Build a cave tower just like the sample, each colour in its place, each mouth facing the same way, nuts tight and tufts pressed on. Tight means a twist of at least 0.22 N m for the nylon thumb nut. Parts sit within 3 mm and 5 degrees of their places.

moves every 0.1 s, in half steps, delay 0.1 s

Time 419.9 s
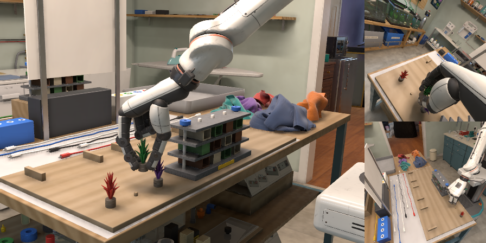C514 R484573471499600500404499529012t522549676i534581677m508582678r486560580l469559572e603452463

R547430564
R547434567
R551438570
R551438572
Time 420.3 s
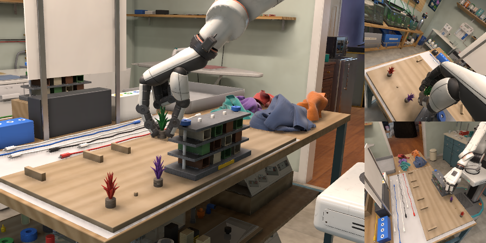C514 R494559485499600500404499529012t522549676i534581677m508582678r486560580l469559572e619450463

R551452575
R555472580
R559490586
R560500587
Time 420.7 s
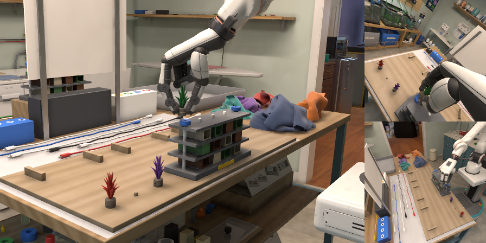C514 R505552502499600499404499528012t522549676i534581677m508582678r486560580l469559572e628450460

R551508572
R537508554502498497500
R525508536
R515506521501500498500
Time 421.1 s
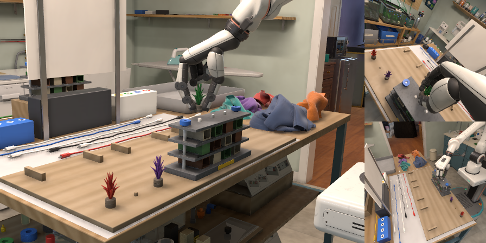C514 R514553514499600500404500527012t522549676i534581677m508582678r486560580l469559572e628450458

R508502509t500515495i499495498r499501499
R505500504t500510497i499497499m500494497
hold
R502500501
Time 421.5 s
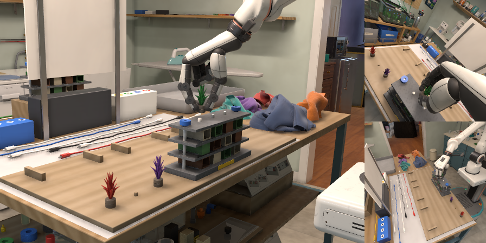C514 R515554515500600500404500528012t522549676i534581677m509583678r485561579l469559572e627450458

Rm500493497
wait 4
R500498500
hold
R500500500
hold
hold
